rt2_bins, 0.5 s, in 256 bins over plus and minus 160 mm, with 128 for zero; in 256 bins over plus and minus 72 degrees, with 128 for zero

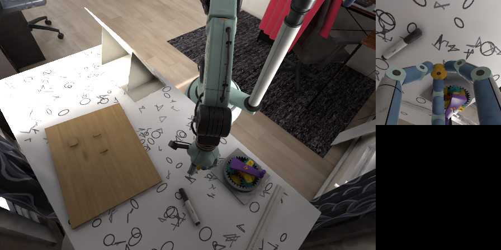R 388 171 125, 0 -1 -100, -100 5 0, 20, tips 0 -17 146, 17 10 146, -15 9 146. Base. Camera 686 252 753, -54 -26 -80, -54 84 9

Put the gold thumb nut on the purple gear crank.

0 83 178 130 128 127 160 246 128 128 128 128 128 128 128 128 128 128 128 128
